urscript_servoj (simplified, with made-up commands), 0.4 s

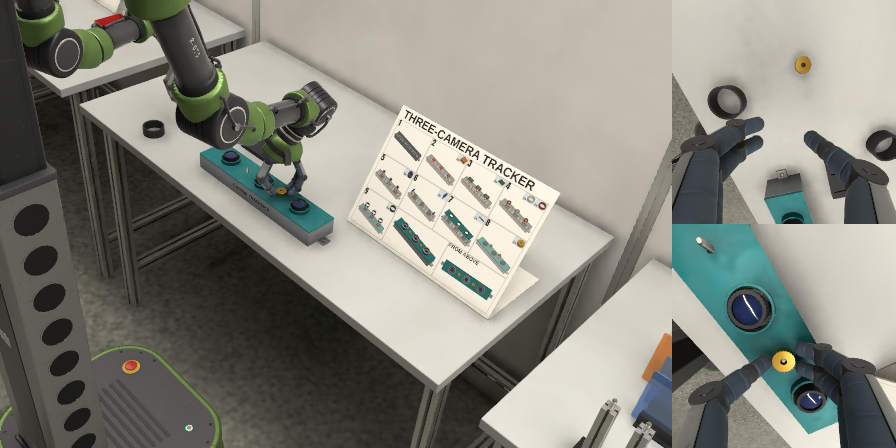R joints -10 14 62 24 -108 37, 469 -106 63, 2 0 -100, 90 -44 1, 24, tips 0 -22 145, 12 20 146, -12 19 146. L joints 18 1 85 29 -57 131, 516 314 103, 0 0 -100, 93 -36 0, 43, tips 0 31 145, 12 -30 146, -12 -30 147. Torso joints 816. Base. Camera -489 -1139 1123, 58 51 -63, 71 -70 8
right: servoj([-0.1810, 0.2517, 1.0844, 0.4173, -1.8829, 0.6540])
right: rq_move(206)
right: set_thumb([0.000, -0.022, 0.145])
right: set_index([0.012, 0.020, 0.146])
right: set_middle([-0.012, 0.019, 0.146])
left: servoj([0.3135, 0.0230, 1.4906, 0.5073, -0.9976, 2.2906])
left: rq_move(168)
left: set_thumb([0.000, 0.031, 0.145])
left: set_index([0.012, -0.030, 0.146])
left: set_middle([-0.012, -0.030, 0.147])
set_torso([0.816])
set_base([0.000, 0.000, 0.0000])

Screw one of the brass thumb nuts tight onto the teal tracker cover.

right: servoj([-0.3330, 0.2958, 1.0242, -0.2008, -1.9784, -0.3110])
right: set_thumb([0.000, -0.022, 0.144])
right: set_index([0.012, 0.021, 0.146])
left: rq_move(167)
left: set_middle([-0.012, -0.030, 0.146])
